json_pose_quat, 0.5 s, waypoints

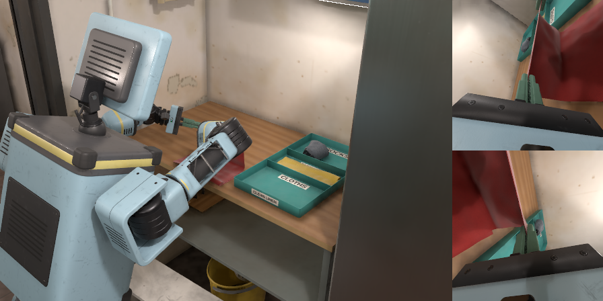R 710 20 133, 91 6 -41, 41 0 91, 2. L 724 253 127, 61 -75 -24, -36 0 -93, 3. Base. Camera -540 -1016 969, 66 58 -47, 66 -75 0
{"right": {"position": [0.710, 0.020, 0.133], "rotation": [0.364, 0.583, 0.605, 0.401], "gripper": 0.002}, "left": {"position": [0.724, 0.253, 0.127], "rotation": [0.123, -0.366, 0.696, -0.605], "gripper": 0.003}, "base": [0.000, 0.000, 0.000]}

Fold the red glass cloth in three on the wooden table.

{"right": {"position": [0.679, 0.018, 0.114], "rotation": [0.354, 0.589, 0.613, 0.388], "gripper": 0.000}, "left": {"position": [0.694, 0.254, 0.109], "rotation": [0.088, -0.400, 0.701, -0.584], "gripper": 0.004}}
